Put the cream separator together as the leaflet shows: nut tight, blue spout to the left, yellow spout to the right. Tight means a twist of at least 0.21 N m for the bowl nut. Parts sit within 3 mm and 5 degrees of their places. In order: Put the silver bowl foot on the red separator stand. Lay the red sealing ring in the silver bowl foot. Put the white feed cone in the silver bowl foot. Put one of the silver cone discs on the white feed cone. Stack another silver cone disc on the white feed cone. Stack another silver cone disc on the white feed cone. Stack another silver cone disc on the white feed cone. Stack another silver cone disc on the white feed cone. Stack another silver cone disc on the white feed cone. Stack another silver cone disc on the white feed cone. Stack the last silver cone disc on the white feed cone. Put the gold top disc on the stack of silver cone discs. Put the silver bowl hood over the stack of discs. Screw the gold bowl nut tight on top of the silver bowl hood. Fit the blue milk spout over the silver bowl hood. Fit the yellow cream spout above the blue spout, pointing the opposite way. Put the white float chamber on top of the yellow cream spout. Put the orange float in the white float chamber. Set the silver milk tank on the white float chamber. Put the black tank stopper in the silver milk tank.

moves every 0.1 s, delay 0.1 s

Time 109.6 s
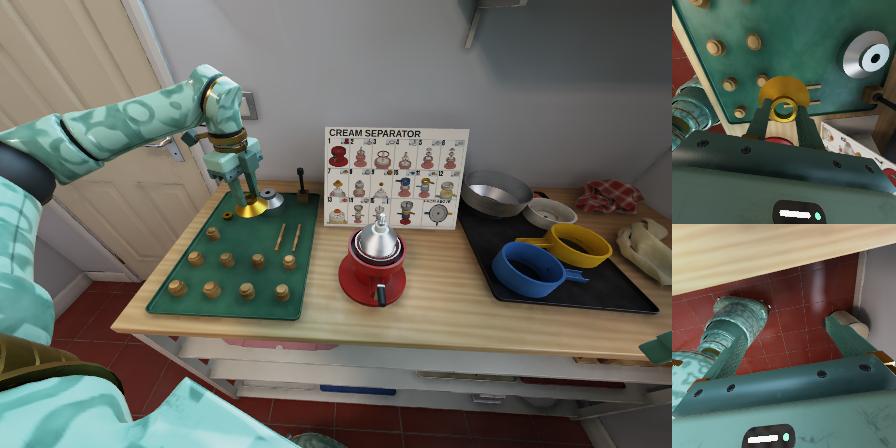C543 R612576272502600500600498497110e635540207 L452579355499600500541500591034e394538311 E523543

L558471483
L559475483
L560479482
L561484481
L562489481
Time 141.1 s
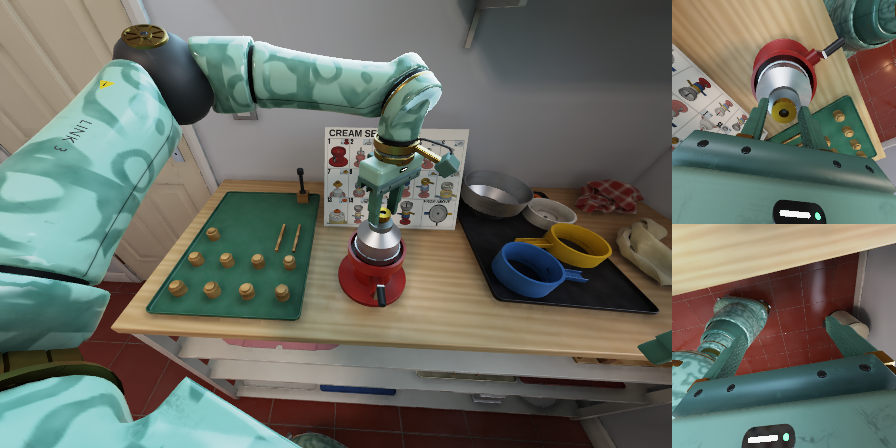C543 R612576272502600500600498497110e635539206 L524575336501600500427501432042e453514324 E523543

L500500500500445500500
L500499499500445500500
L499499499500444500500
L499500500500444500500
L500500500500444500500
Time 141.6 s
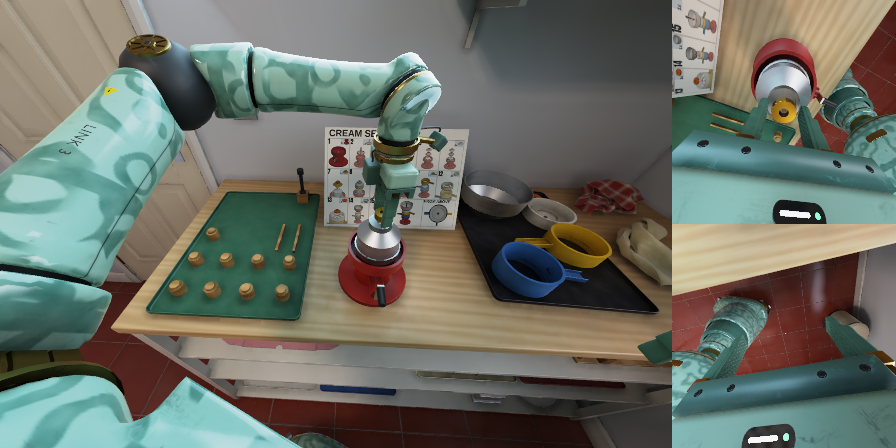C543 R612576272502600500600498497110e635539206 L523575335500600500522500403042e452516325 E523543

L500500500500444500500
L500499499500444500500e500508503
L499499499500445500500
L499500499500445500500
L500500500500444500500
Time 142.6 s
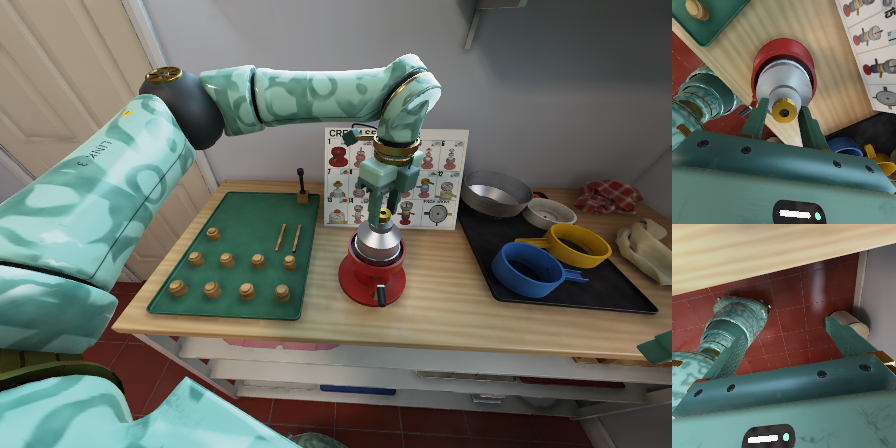C543 R612576272502600500600498497110e635539206 L524575334500600500572500569042e452523327 E523543

L500500500500444500500
L500500499500444500500
L500499499500448500484
L500499499500468500500
L499500500500488500500
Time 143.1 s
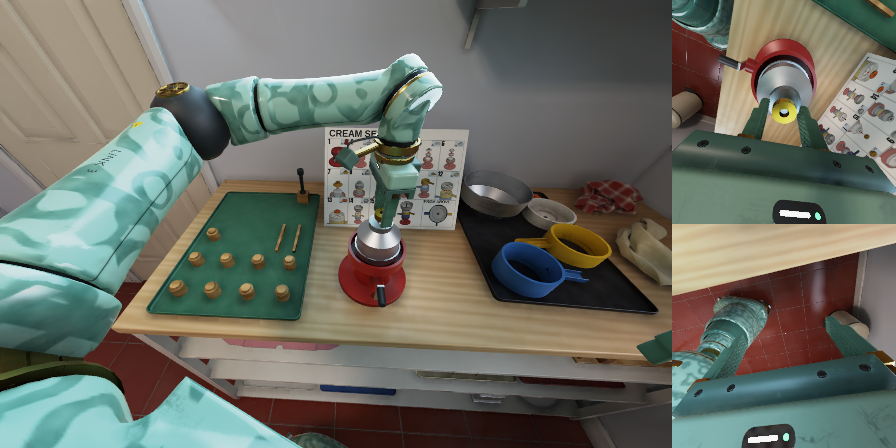C543 R612576272502600500600498497110e635539206 L525575335500600500483500598031e452527328 E523543

hold
hold
L500500499500501500495
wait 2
L500500500500522500500
L500500500500544500500
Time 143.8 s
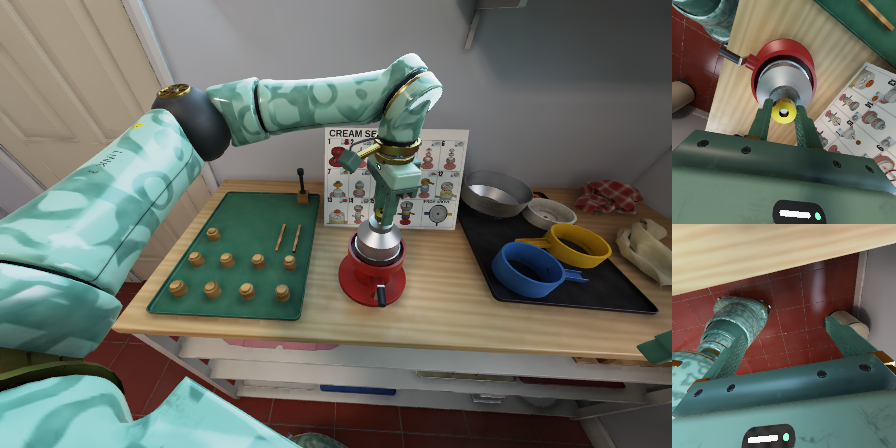C543 R612576272502600500600498497110e635539206 L525575335500600500482500598031e452527328 E523543

L500500500500551500500
L500500500500551500500
L500500500500552500500
L500500499500552500500
L500500500500552500500
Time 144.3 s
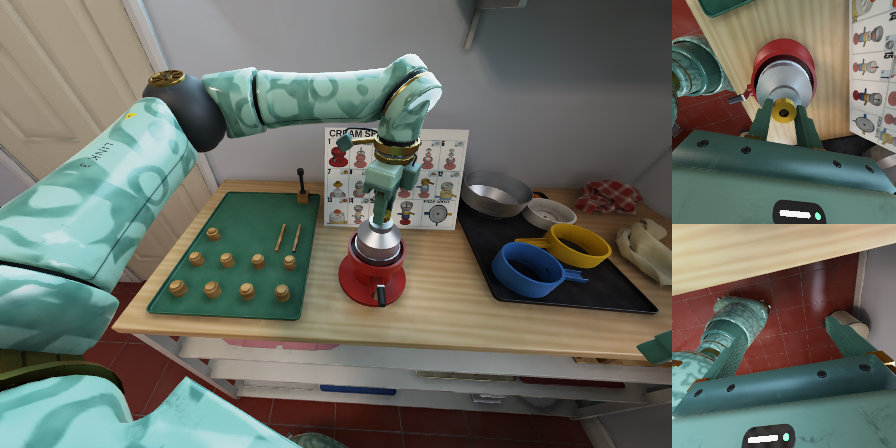C543 R612576272502600500600498497110e635539206 L524575334499600500571501571031e452523327 E523543

L500500500500552500500
L500500499500552500500
L499500499500552500500
L499500499500552500500
L500500499500552500500
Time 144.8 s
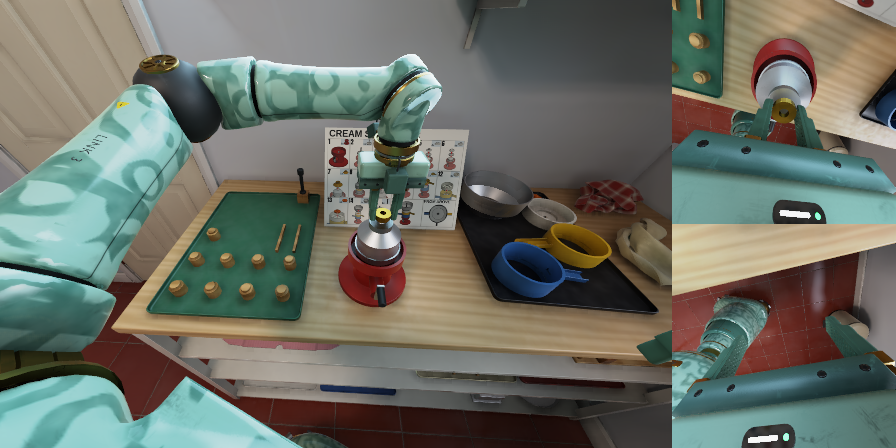C543 R612576272502600500600498497110e635539206 L524575335500600500600500490031e452520326 E523543

L500500499500552500500
L500500499500552500500
L499500499500552500500
L499500499500552500500
L499500500500552500500
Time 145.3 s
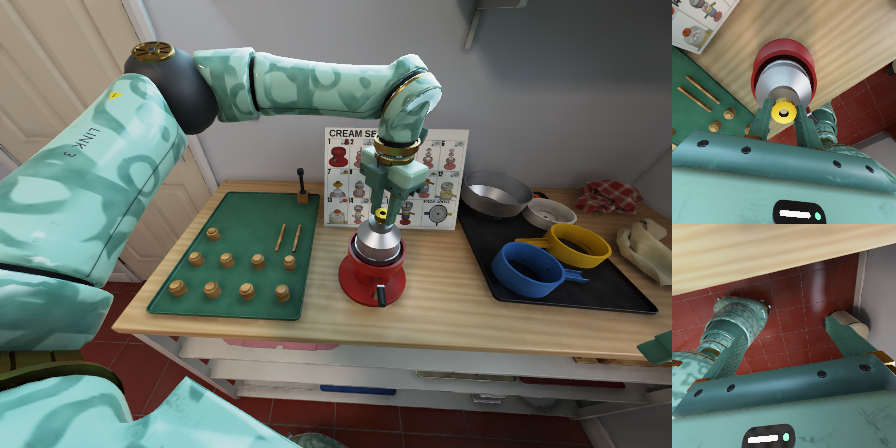C543 R612576272502600500600498497110e635539206 L523575335500600501547501412031e452517325 E523543

L500500500500552500500
L500500499500552500500
L499500499500552500500
L499500499500552500500
L499500500500552500500
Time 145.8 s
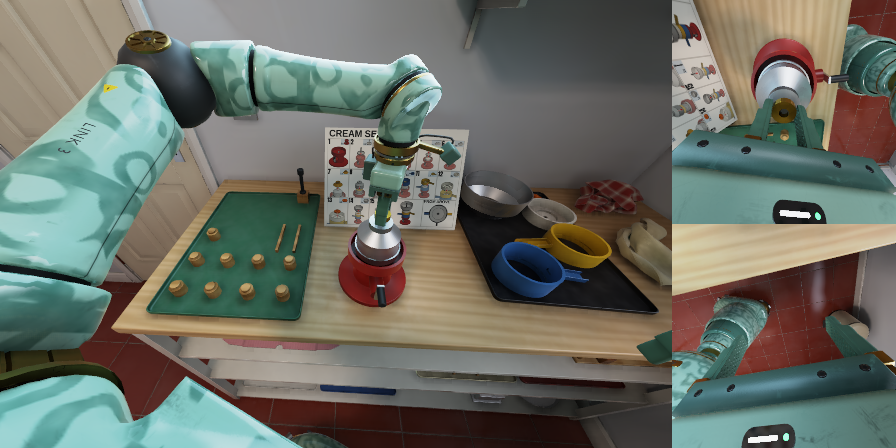C543 R612576272502600500600498497110e635539206 L524576336501600500445501417031e453515324 E523543

L500500500500552500500
L500500500500552500500
L499500500500552500500
L499500500500552500500
L499500500500552500500
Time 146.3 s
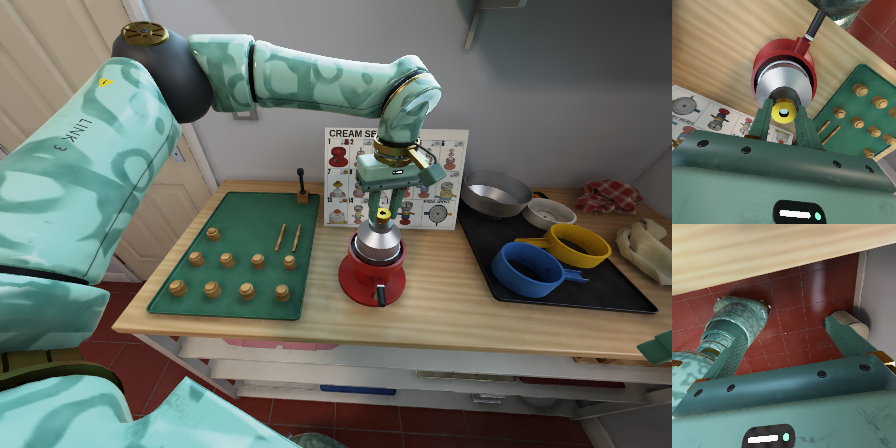C543 R612576272502600500600498497110e635539206 L525576336501600500400501500031e453513324 E523543

L500500500500548500500
L500500500500530500500
L500500500500511500500
hold
hold
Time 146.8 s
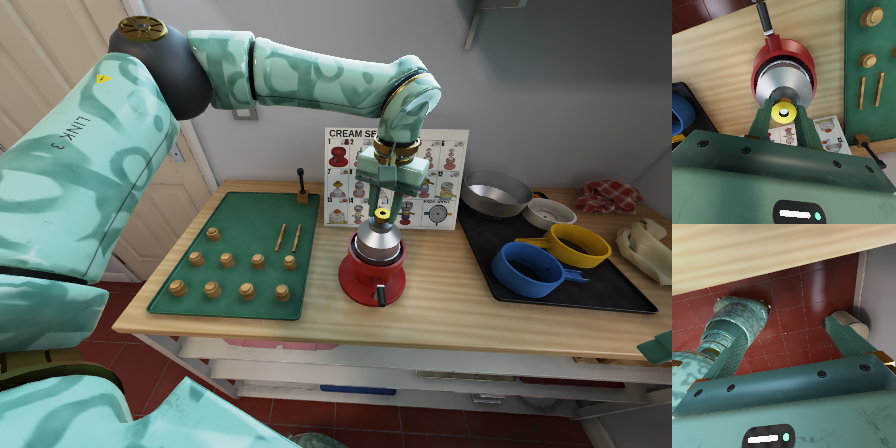C543 R612576272502600500600498497110e635539206 L525576336500600499415501553031e453513324 E523543

L499500499500500500515
L499500499500500500511
hold
L500499500
L500499500500496500500
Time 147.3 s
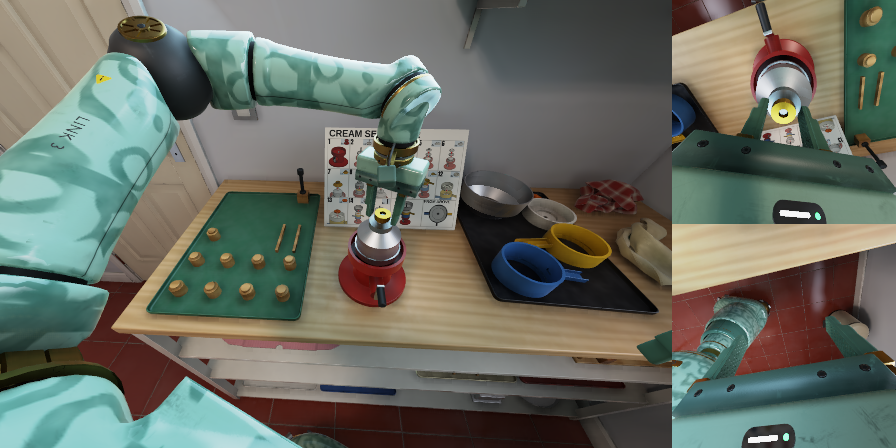C543 R612576272502600500600498497110e635539206 L525576335500600499415501553042e453512323 E523543

L500500499500476500500
L500500499500456500500
L500499500500446500500
L500499500500444500500
L500500500500444500500
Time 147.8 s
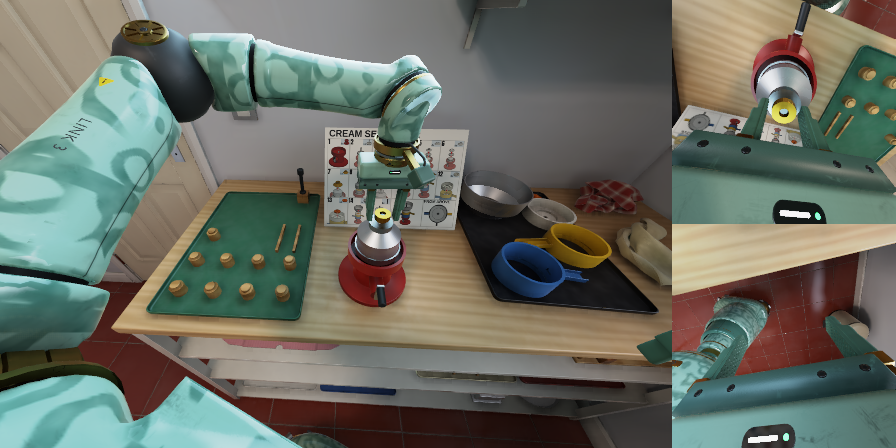C543 R612576272502600500600498497110e635539206 L525576336500600499400500490042e453513324 E523543

L499500500500444500500
L499499499500444500500
L500499499501444500500
L500500500501444500500
L500500500500444500500
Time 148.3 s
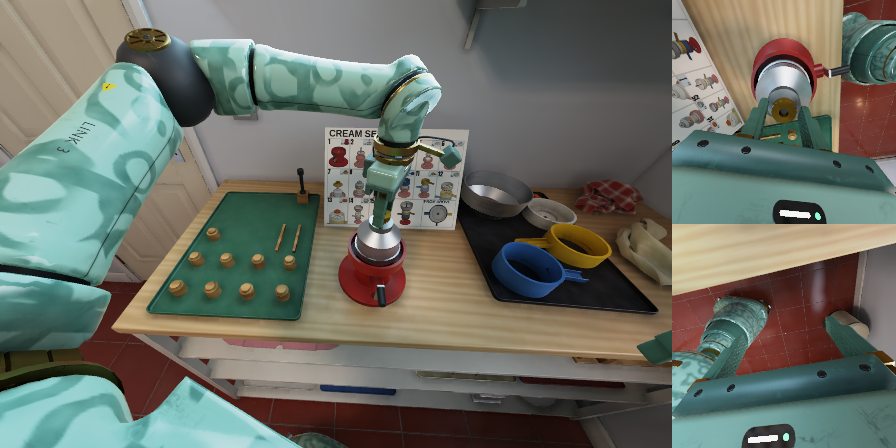C543 R612576272502600500600498497110e635539206 L524576336500600501459501409042e453515324 E523543

L499499500500444500500
L499499500500444500500
L499500499500444500500e497509503
L500500499500444500500
L500500500500444500500
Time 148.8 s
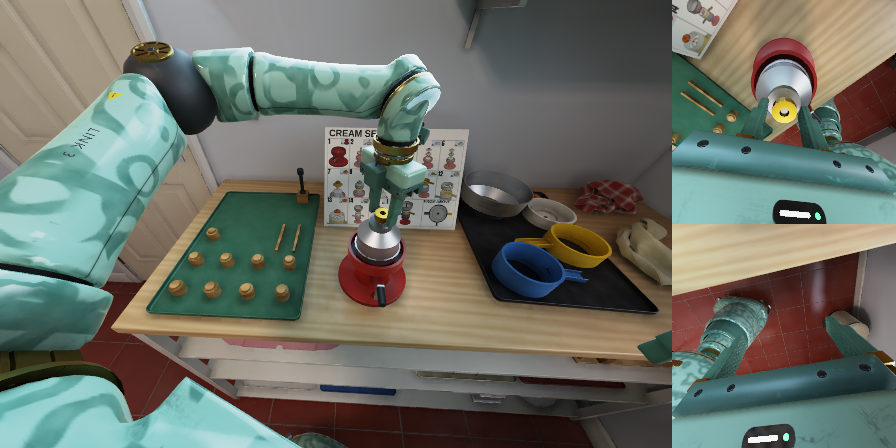C543 R612576272502600500600498497110e635539206 L523575335500600500560500420042e452517325 E523543

L500499500501444500500
L499500499500444500500
L500500499500444500500
L500500499500444500500
L500499499500444500500
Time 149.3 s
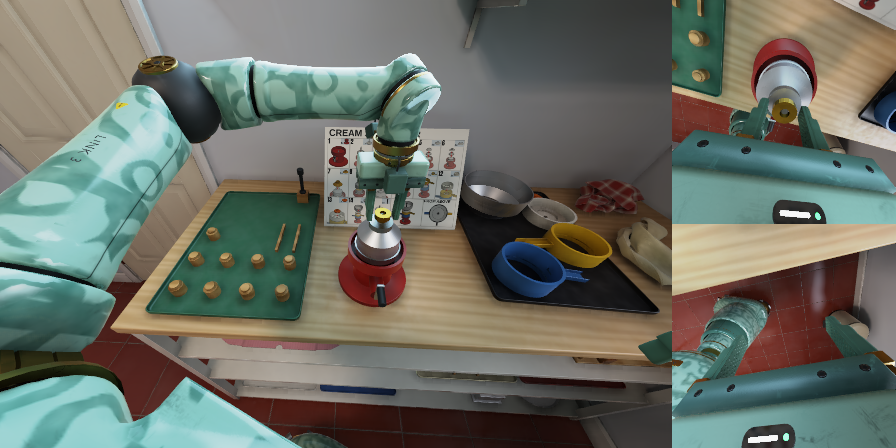C543 R612576272502600500600498497110e635539206 L524575334500600500597500523042e452521326 E523543

L499499499500444500500
L500500500500444500500
L500500500500444500500
L500499500500444500500
L500500499500444500500
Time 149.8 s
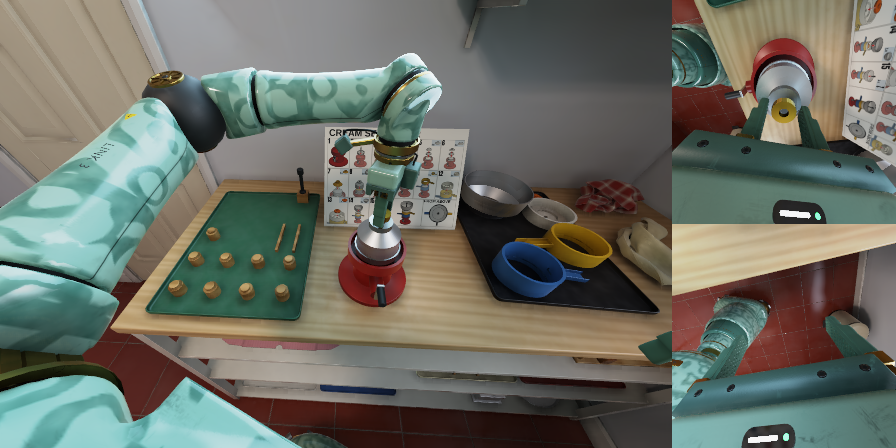C543 R612576272502600500600498497110e635539206 L524575334500600500538500593042e452524327 E523543

L500500499500448500484
L500499499500468500500
L499500499499488500500
hold
hold
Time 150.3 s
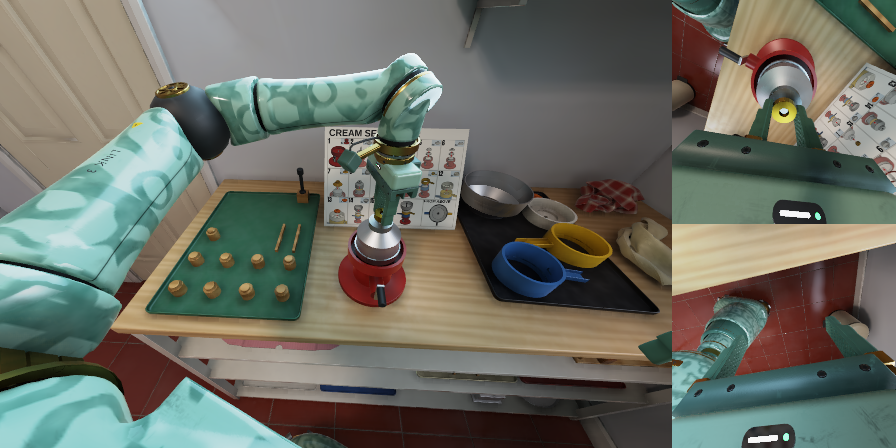C543 R612576272502600500600498497110e635539206 L525575335500600499477501597030e452527328 E523543

hold
L500500499500522500500
L500500499500544500500
L500500499500552500500
L499500499500552500500
L499500500500552500500
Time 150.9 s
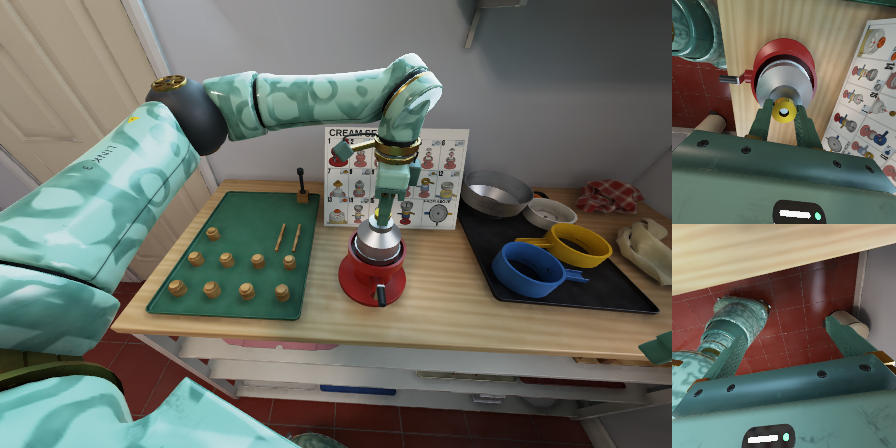C543 R612576272502600500600498497110e635539206 L525575334500600500538500592030e452524327 E523543

L500500500500552500500
L500500500500552500500
L500500500500552500500
L500500500501552500500
L500500500501552500500
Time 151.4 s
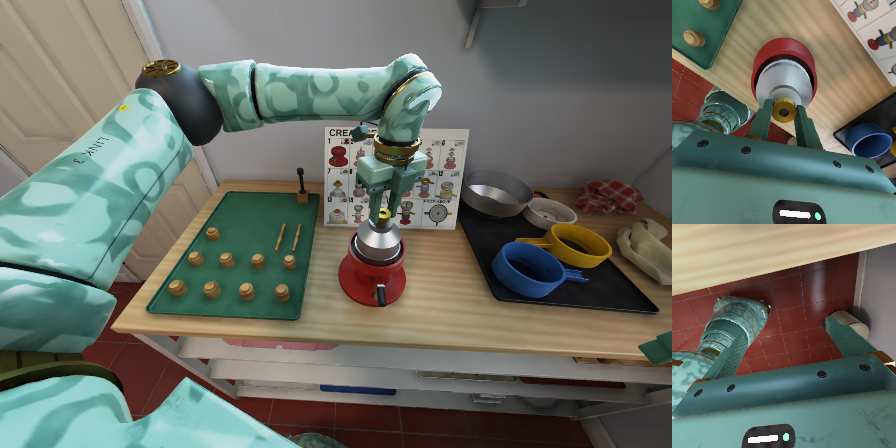C543 R612576272502600500600498497110e635539206 L524575334499600500596501529030e452521326 E523543

L500500500500552500500
L500500500500552500500
L500500500500552499500
L500500500500553499500
L500499500500553500500
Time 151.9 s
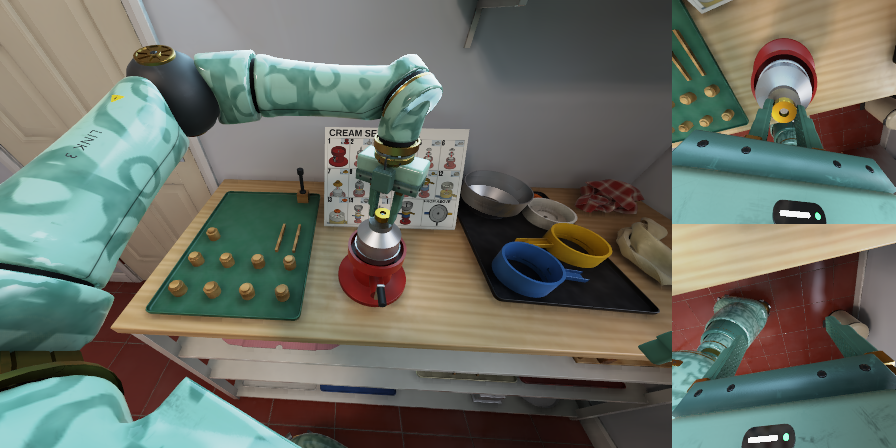C543 R612576272502600500600498497110e635539206 L523575335500600500577501437030e452518325 E523543

L500499500500552500500
L500500500500552500500
L500500499500552500500
L500499499500552500500
L500499500500552500500
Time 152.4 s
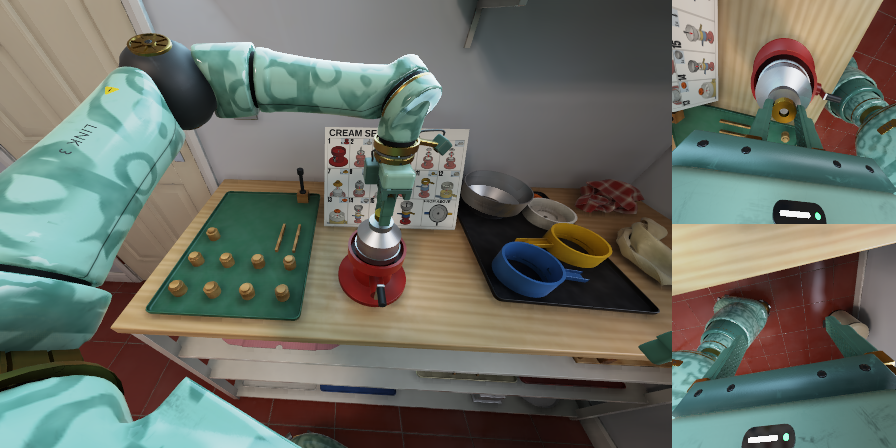C543 R612576272502600500600498497110e635539206 L524575336500600501490501401030e453516325 E523543

L500500499500552500500
L499500499500552500500
L499500499500552500500
L499500499499552500500
L500500499500552500500
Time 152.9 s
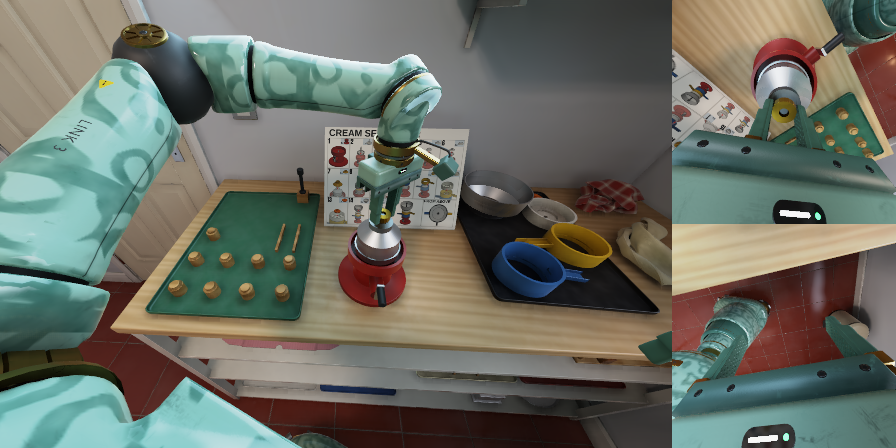C543 R612576272502600500600498497110e635539206 L524575336501600500412501453030e453514324 E523543

L500500499500552500500
L499500499500553500500
L499500500500549500500
L500500500500530500500
hold
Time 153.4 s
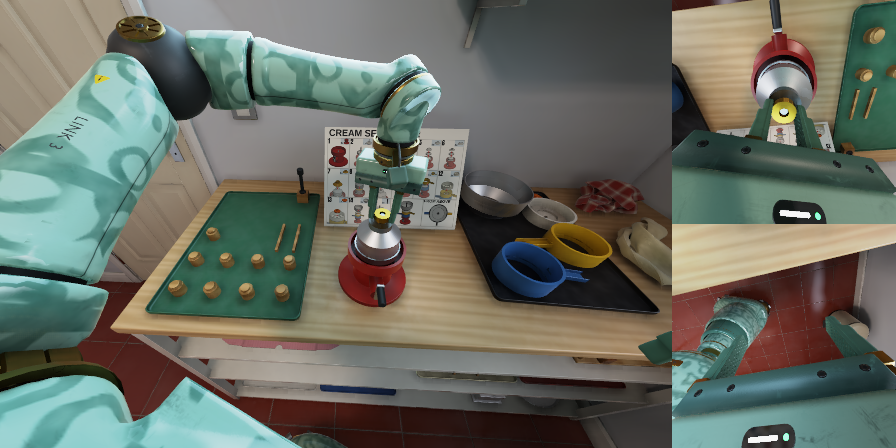C543 R612576272502600500600498497110e635539206 L525576335501600500411501546030e453512323 E523543

L499500499500502500500
hold
hold
L500500499500499500514
L500500500500499500512
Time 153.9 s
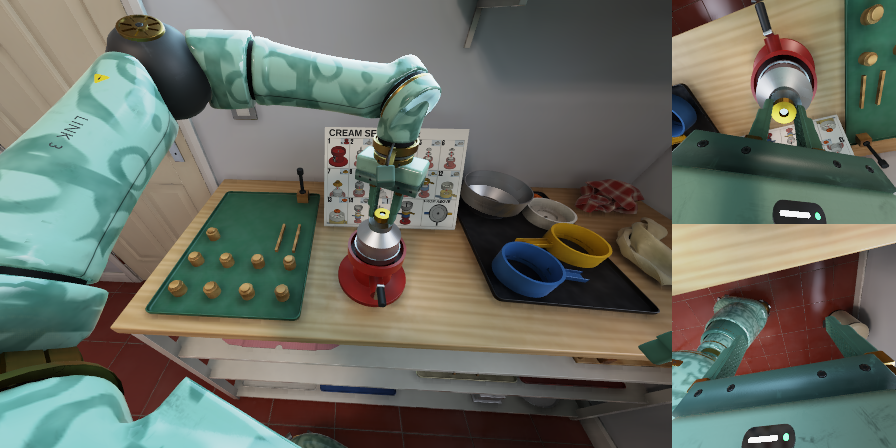C543 R612576272502600500600498497110e635539206 L525576335501600500416501554030e453512323 E523543

hold
hold
L499499499500497500500
L499499499500477500500
L500499499500455500500
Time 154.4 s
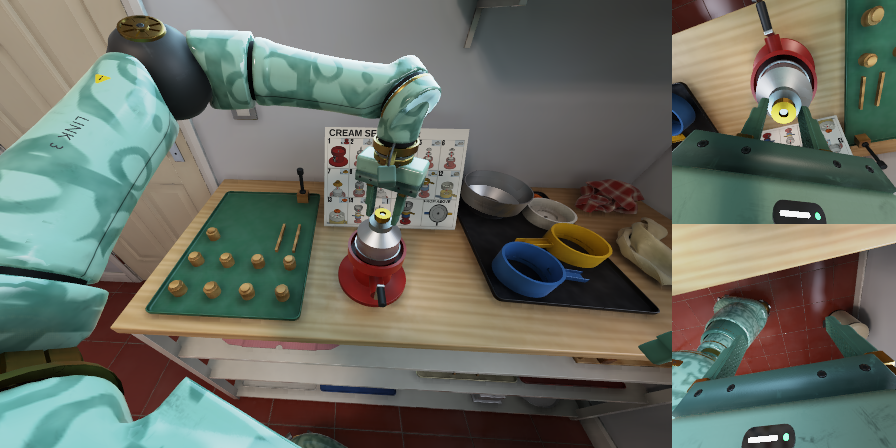C543 R612576272502600500600498497110e635539206 L525576335501600500415501552042e453512323 E523543

L500500500500446500500
L500500500500444500500
L500500500500444500500
L500499499500444500500
L499499499500444500500
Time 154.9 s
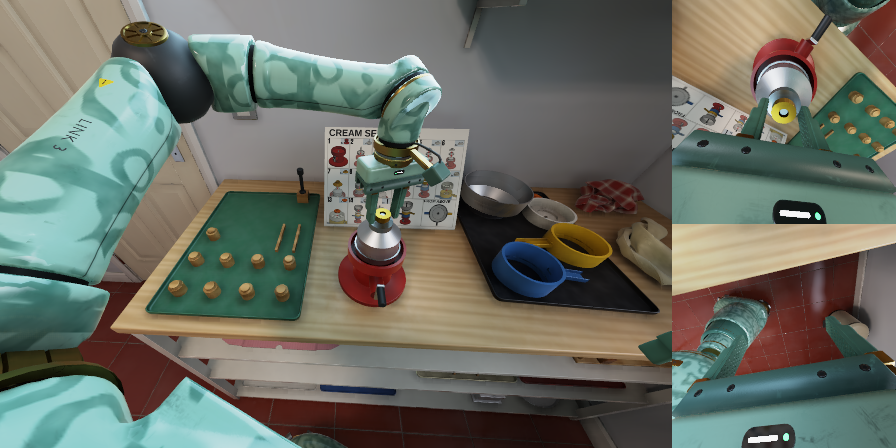C543 R612576272502600500600498497110e635539206 L524576336500600500408500461042e453514324 E523543

L499499500500444500500
L500500500500444500500
L500500500500444500500
L500500499500444500500
L499499499501444500500
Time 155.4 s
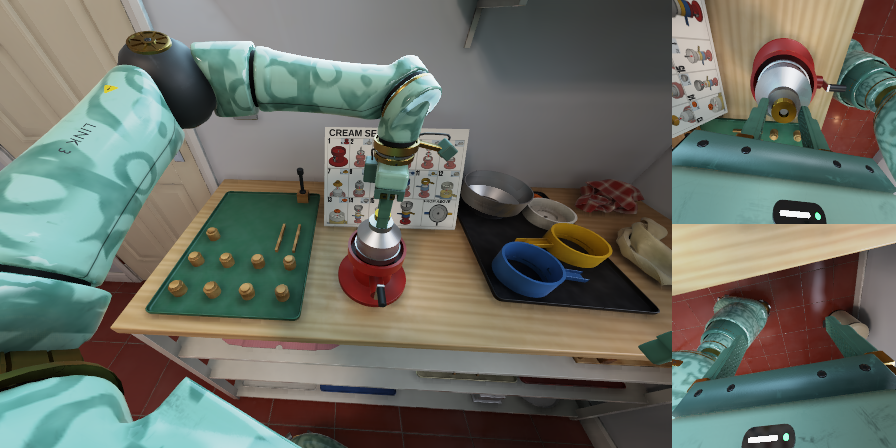C543 R612576272502600500600498497110e635539206 L524576336500600500489500401042e453516325 E523543

L499499500501444500500
L500500500500444500500
L500500500500443500500
L500500499500444500500
L500499499500444500500
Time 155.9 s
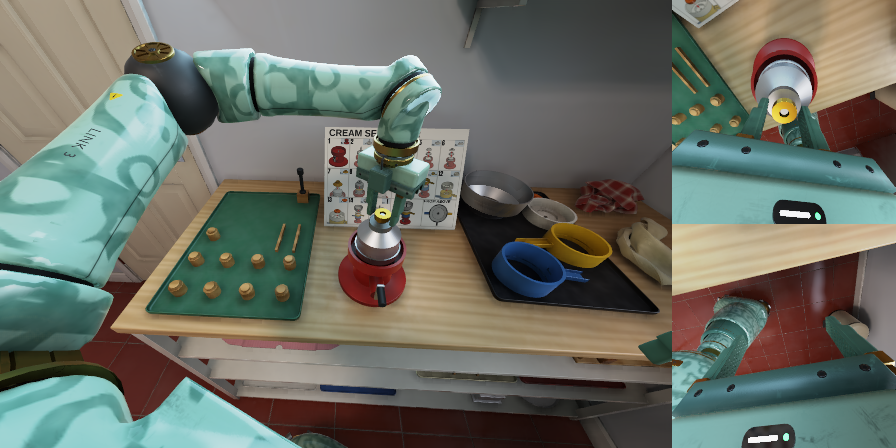C543 R612576272502600500600498497110e635539206 L523576335500600500582501442042e452518325 E523543

L499500500500444500500e499510502
L499500500500444500500
L500500499500444500500
L500500499500444500500
L500500499500444500500
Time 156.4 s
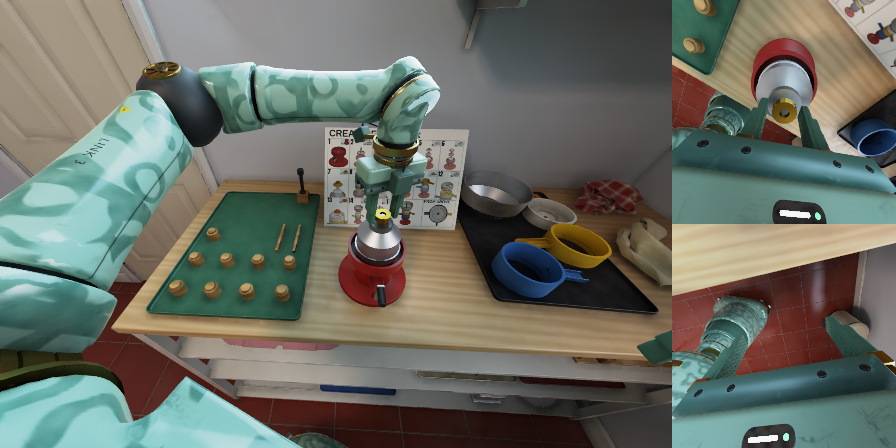C543 R612576272502600500600498497110e635539206 L524576334500600500590500543042e452522327 E523543

L499499499500444500500
L500499499500444500500
L500500500500444500500
L500499500500448500484
L499500500500467500500
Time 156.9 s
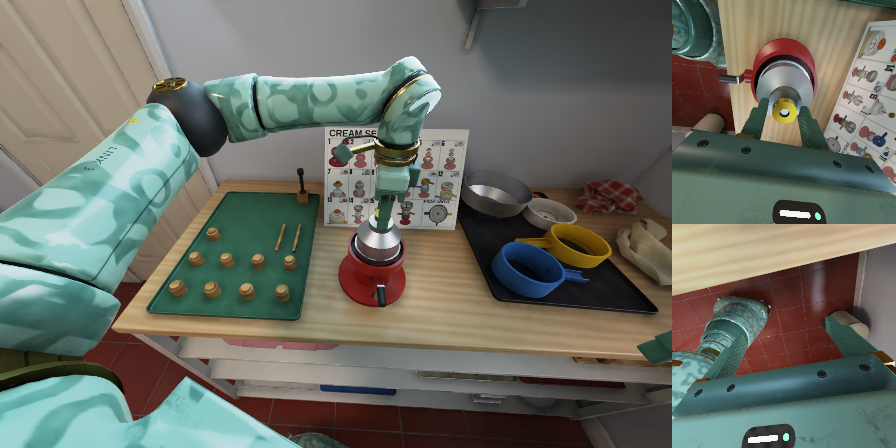C543 R612576272502600500600498497110e635539206 L525576335500600500497500600039e452527328 E523543

hold
hold
hold
hold
L500500499500522500500
L500500499500544500500
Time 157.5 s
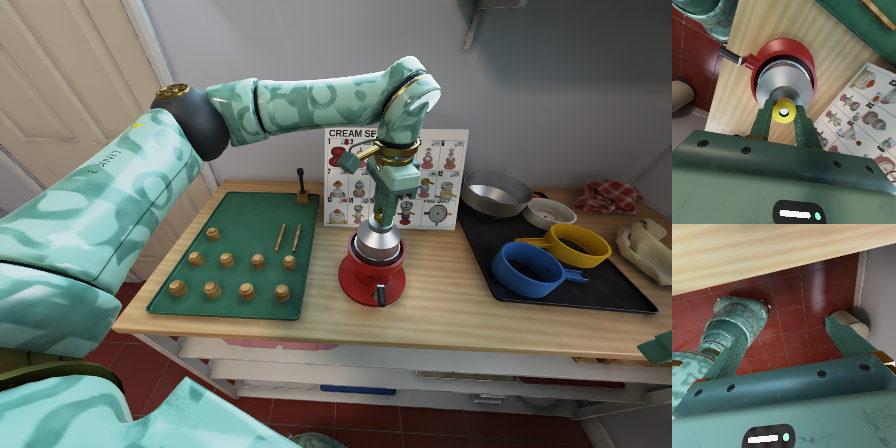C543 R612576272502600500600498497110e635539206 L525576335500600500478500598029e452528328 E523543

L499500499500551500500
L499500499500552500500
L499500500500552500500
L500500500500552500500
L500500500501552500500
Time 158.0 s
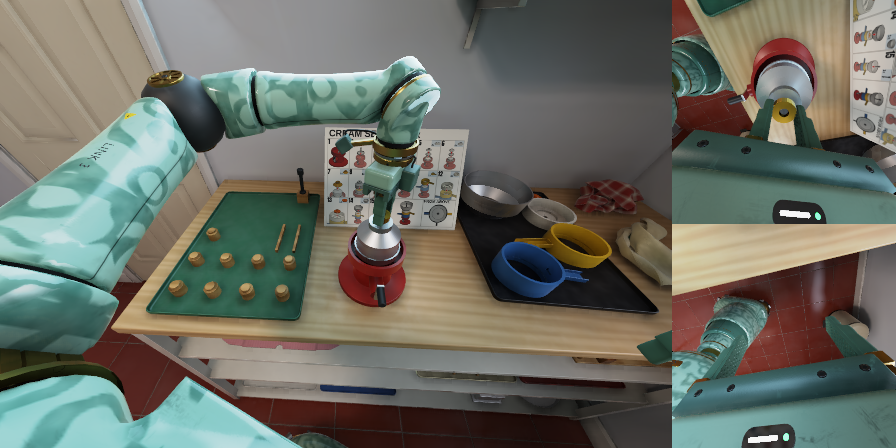C543 R612576272502600500600498497110e635539206 L524576334500600499564500577029e452524327 E523543

L500500500501552500500
L500500500501552500500
L500500500500552500500
L500500500500552500500
L500500499501552500500
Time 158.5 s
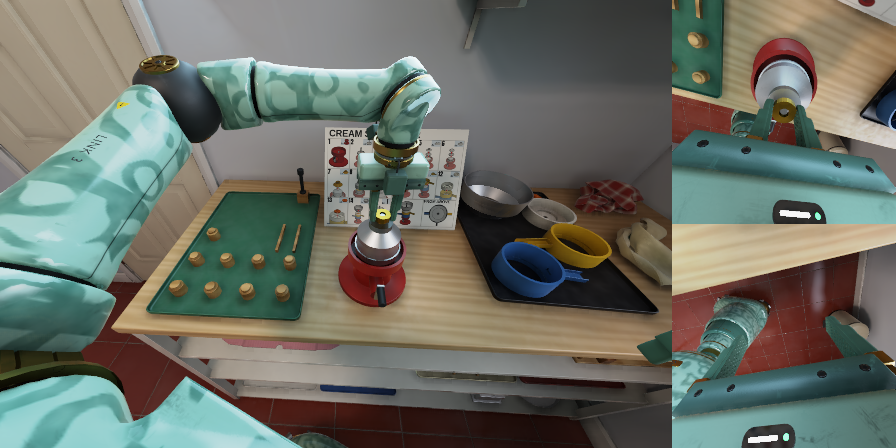C543 R612576272502600500600498497110e635539206 L524576335500600500600500490029e452520326 E523543

L500500499501553500500
L500500500500553500500
L499500500500552500500
L499500499500552500500
L500500500500552500500
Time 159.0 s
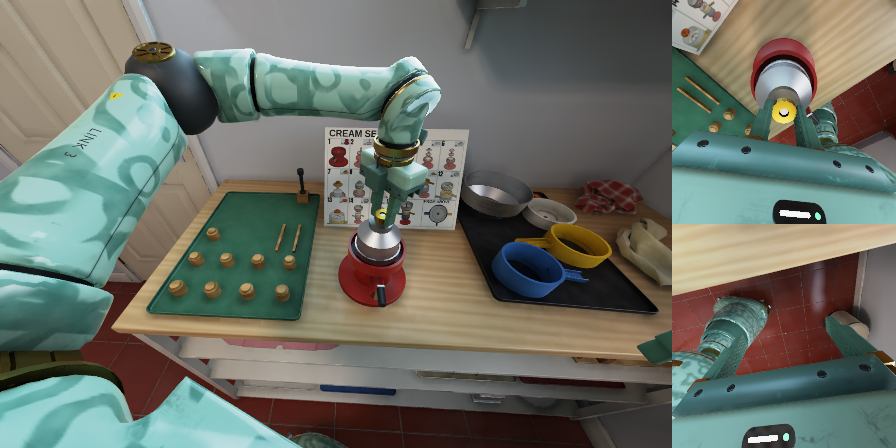C543 R612576272502600500600498497110e635539206 L523576335500600501538501407029e452517325 E523543

L500500500500552500500
L500500499500552500500
L500500499500552500500
L500500499500552500500
L500500499500552500500
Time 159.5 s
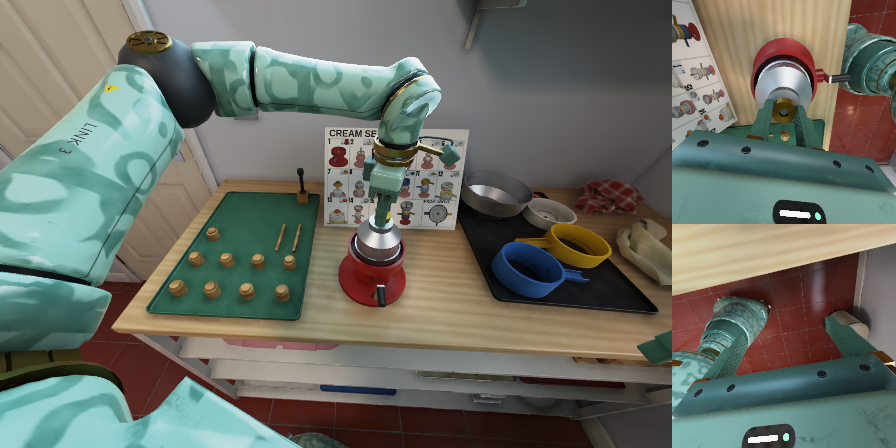C543 R612576272502600500600498497110e635539206 L524576336500600500452500412029e453515324 E523543

L499500499500552500500
L499500500500552500500
L500500500499552500500
L500500500500552500500
L499500499500552500500
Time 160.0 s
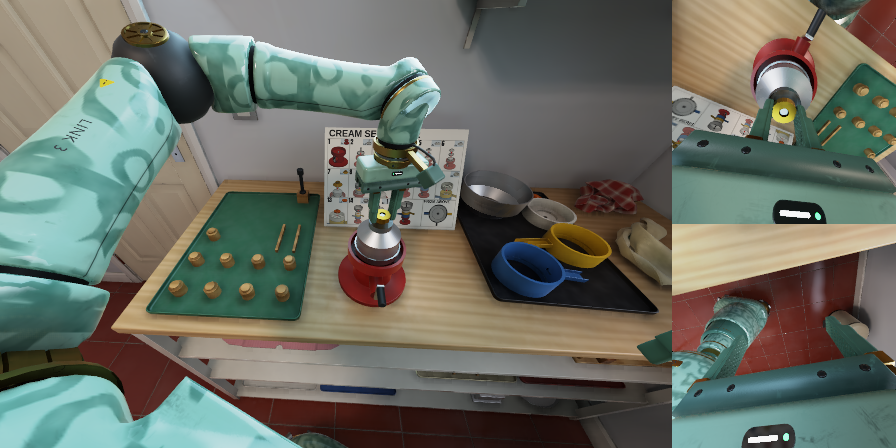C543 R612576272502600500600498497110e635539206 L525576336500600500400500491029e453514324 E523543

L499500500500549500500
L500500500500531500500
hold
hold
hold
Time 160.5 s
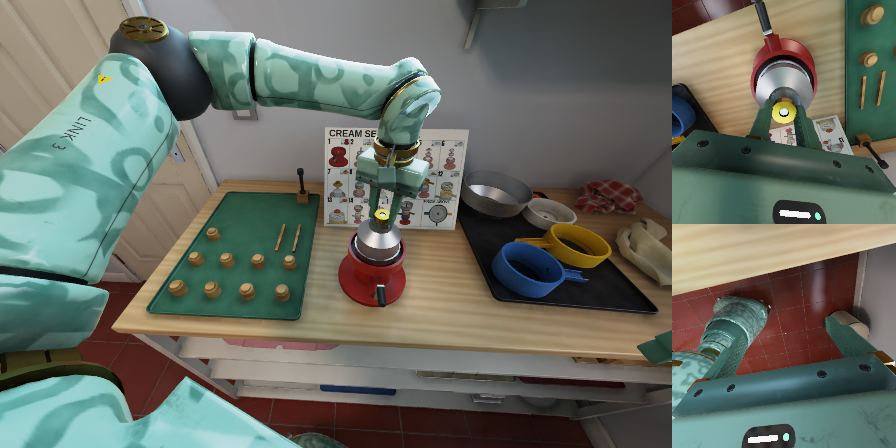C543 R612576272502600500600498497110e635539206 L525576336500600499416501554029e453513324 E523543

hold
L499500500500500500515
L499500500500500500513
hold
L500499499
L500499499500496500500
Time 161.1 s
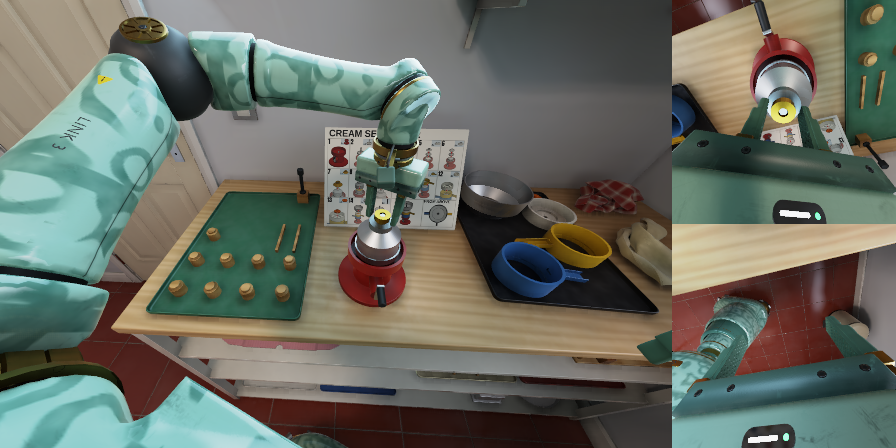C543 R612576272502600500600498497110e635539206 L525576336500600499416501554042e453513324 E523543

L500499499500475500500
L500500499500453500500
L500500499500443500500
L499499500500441500500
L499499500500440500500
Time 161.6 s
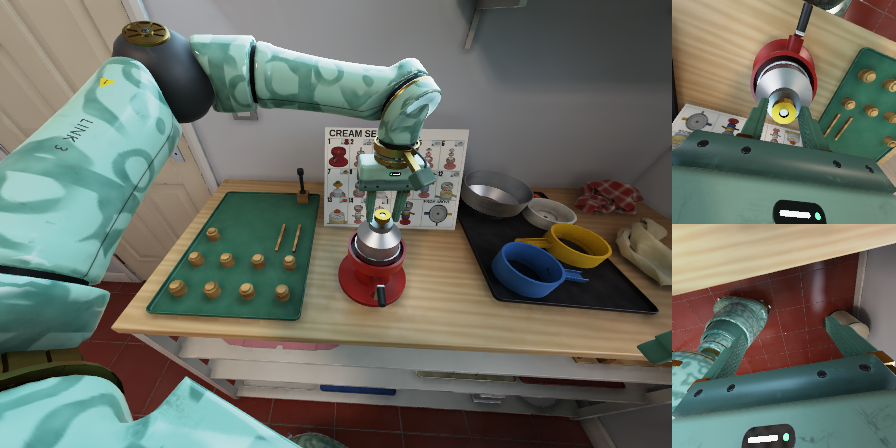C543 R612576272502600500600498497110e635539206 L525576336500600499401500488042e453513324 E523543

L500499500500440500500
L500500500500441500500
L500500499500441500500
L500500499501441500500
L500499500501441500500
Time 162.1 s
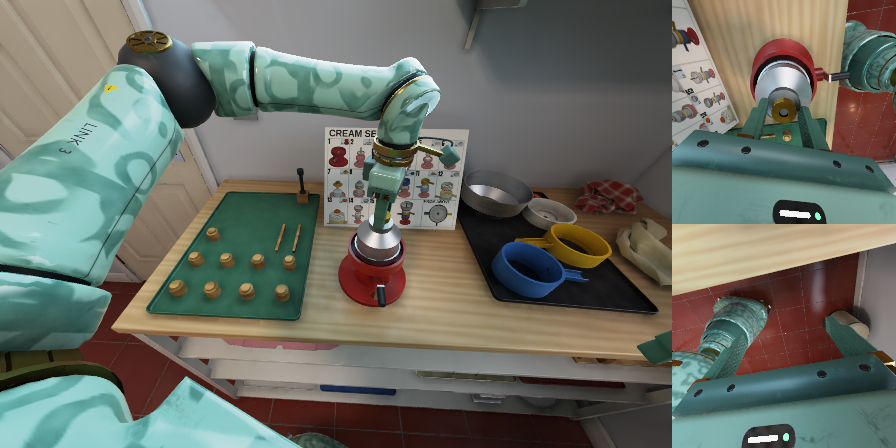C543 R612576272502600500600498497110e635539206 L524576336500600500468500405042e453515325 E523543

L500499500500441500500
L499500500500441500500
L499500500500441500500
L500500499500440500500
L500499499500440500500
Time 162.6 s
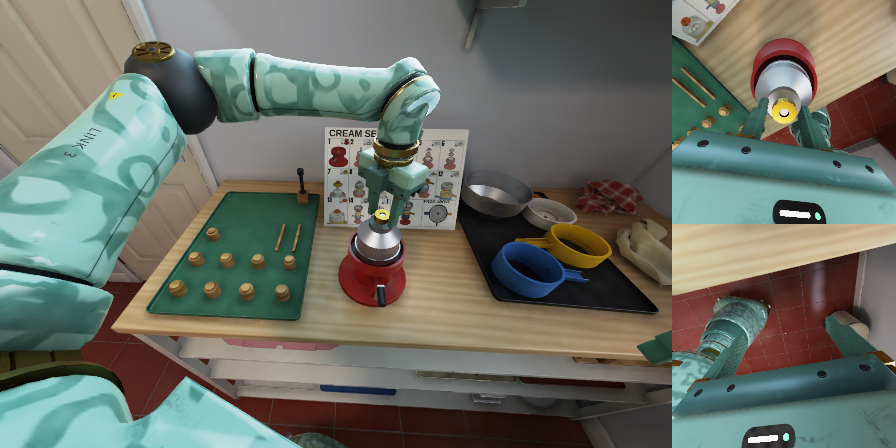C543 R612576272502600500600498497110e635539206 L523576335500600500571500429042e452517325 E523543

L500499499500441500500e499509503
L499500500500441500500
L499500500500441500500
L500499499500441500500
L500500499500441500500
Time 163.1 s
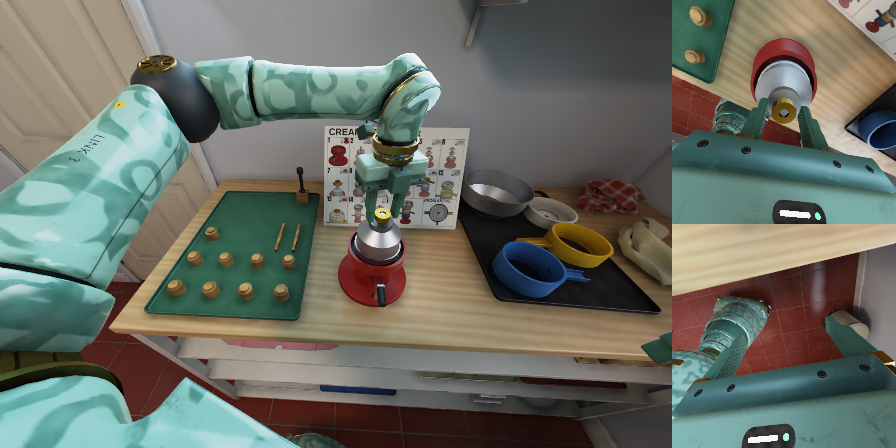C543 R612575272502600500600498497110e635539206 L524575334500600500594500533042e452521326 E523543

L499500499500440501500
L500500500500444500476
L500500500500466500500
L500499499500488500500
hold
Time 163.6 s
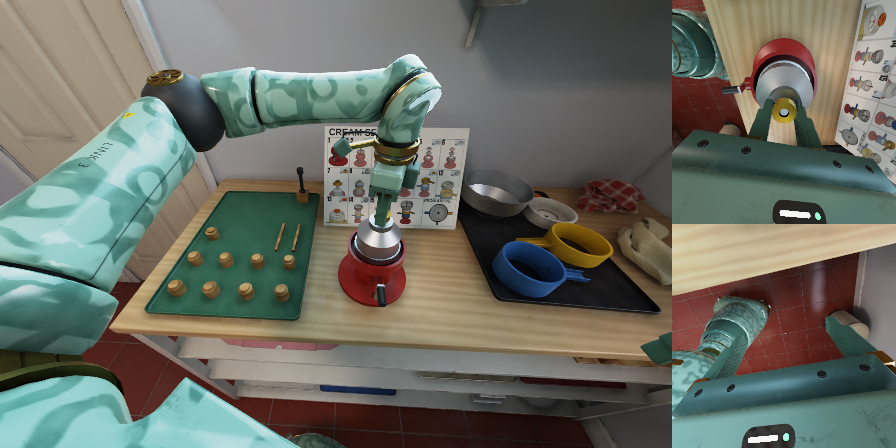C543 R612575272502600500600498497110e635539206 L524575334500600500536500593030e452524327 E523543

L499499499
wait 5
L499499499
hold
hold
L499499499500522500500
L499499499500544500500
L499499499500553500500
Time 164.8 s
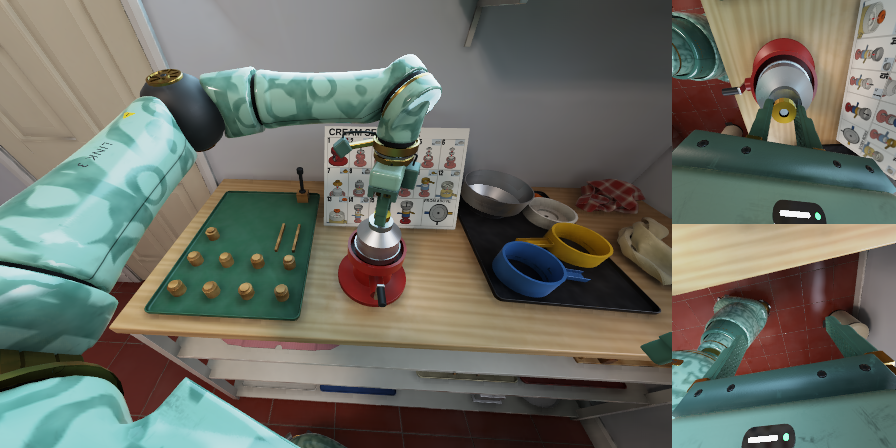C543 R612575272502600500600498497110e635539206 L524575334500600500547500588030e452524327 E523543

L499500499500553501500
L499499499500553501500
L499499499500553500500
L499499499500553500500
L499499499500553500500
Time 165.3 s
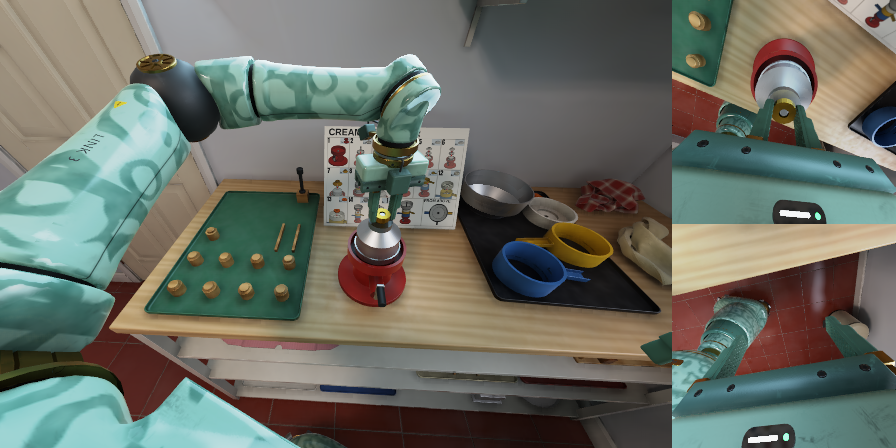C543 R612575272502600500600498497110e635539206 L523575334500600500600500508029e452520326 E523543

L499499499500553500500
L499499499500553500500
L499499499500553500500
L499499499500553500500
L499499499500553500500
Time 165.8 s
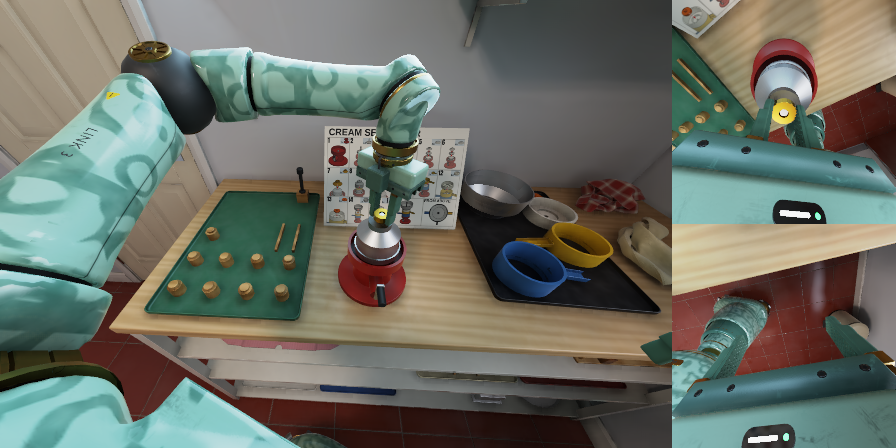C543 R612575272502600500600498497110e635539206 L523576335500600501561500421029e452517325 E523543

L499499499500550500500
L499499499500538500500
L499499499500525501500
L499499499500518501500
L499499499500517500500
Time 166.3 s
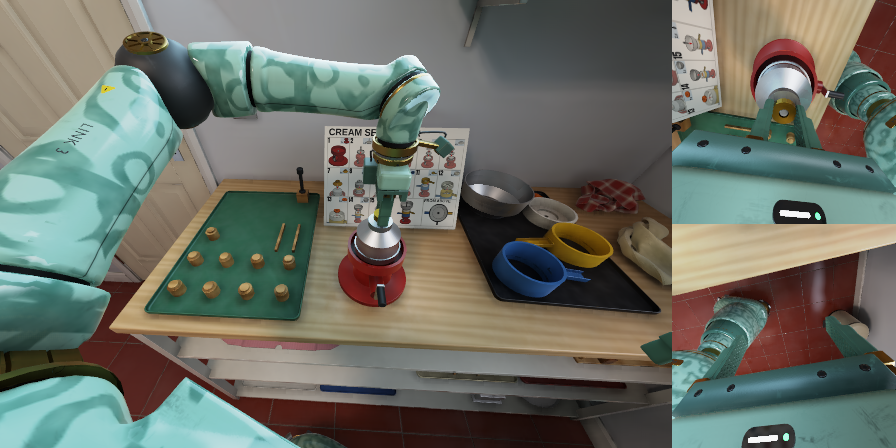C543 R612575272502600500600498497110e635539206 L523576335501600501487501401029e452515324 E523543

L499499499500517500500
L499499499500517500500
L499499499500517500500
L499499499500517500500
L499499499500517500500
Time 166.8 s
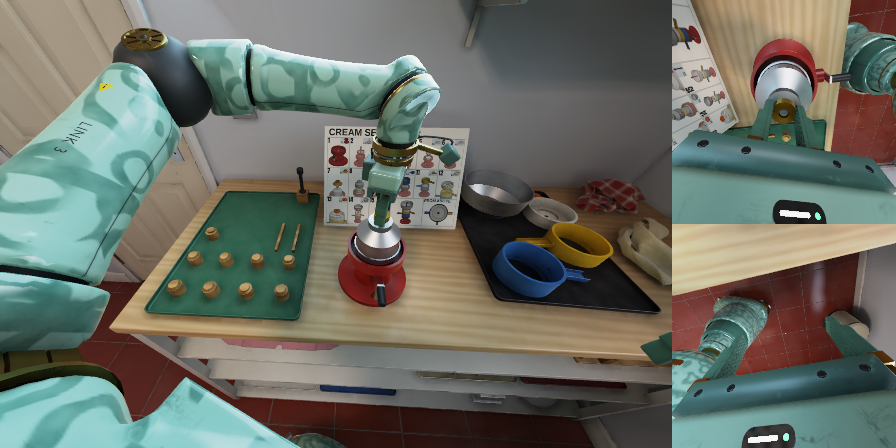C543 R612575272502600500600498497110e635539206 L523576335501600501453501411029e452515324 E523543

L499499499500517501500
L499499500500517501500
L499499500500517500500
L499499499500517500500
L499499499500517500500
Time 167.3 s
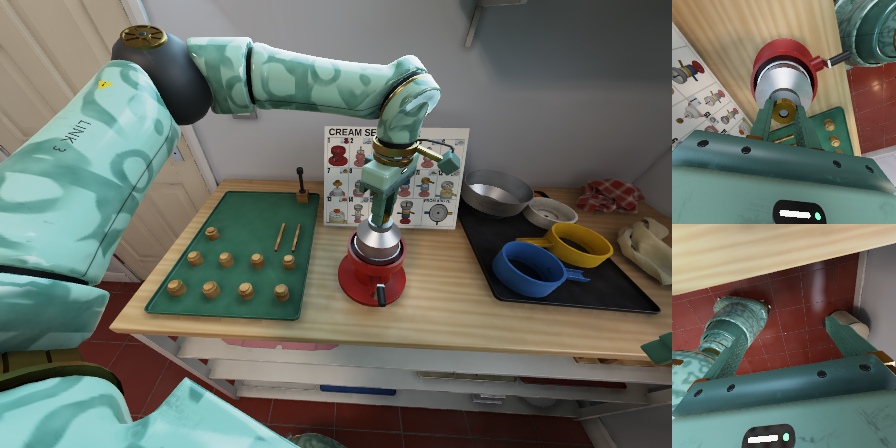C543 R612575272502600500600498497110e635539206 L524576336501600501428501431029e452514324 E523543

L499499499500518500500
L499499499500518500500
L499499499500517500500
L499499499500516500500
L499499499500513500500
